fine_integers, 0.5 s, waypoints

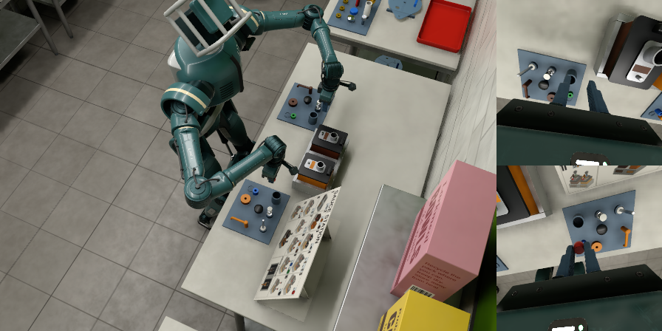R 382 -223 184, -1 0 -100, 1 -100 0, 19. L 453 189 168, 1 0 -100, 0 -100 0, 32. Base. Camera 664 -1018 1679, -22 46 -86, 91 41 -2
38240,-22277,18404,31415,127,-106,1876,45319,18878,16795,-31407,-19,-97,3165,0,0,0

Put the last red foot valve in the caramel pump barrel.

48276,-12222,19761,31426,117,-23,29,40961,26344,13256,-31396,-12,-46,3165,-3,2,0
